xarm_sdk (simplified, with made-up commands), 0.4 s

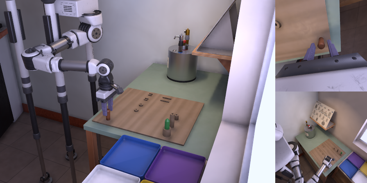R 497 -285 59, 0 0 -100, -2 -100 0, 41. Base. Camera 1095 -1257 741, -37 81 -46, 91 41 0
arm.set_servo_cartesian([496.6, -284.7, 59.0, 180.0, -0.3, -1.1])
arm.set_gripper_position(314)
base.move(0.0, 0.0, 0.0)

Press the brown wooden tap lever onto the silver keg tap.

arm.set_servo_cartesian([496.6, -284.5, 51.9, 180.0, -0.3, -1.1])
